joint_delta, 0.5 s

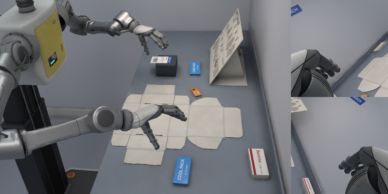R joints 16 80 -28 120 38 -17 22, 639 -362 268, 58 10 -81, 60 61 51, 104, tips 9 -10 133, 25 112 135, 7 113 135, -11 113 131. L joints -15 57 -2 142 34 -40 23, 493 323 214, 45 -21 -87, -79 36 -50, 104, tips 9 10 133, 25 -112 135, 6 -113 135, -11 -113 131. Torso joints 832. Base. Camera 771 -1215 988, -18 81 -56, 98 17 -8

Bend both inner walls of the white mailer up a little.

R492365630486887208122500t500500500i500500500m500500500r500500500 L500499499500500501500500t500500500i500500500m500500500 B500500500
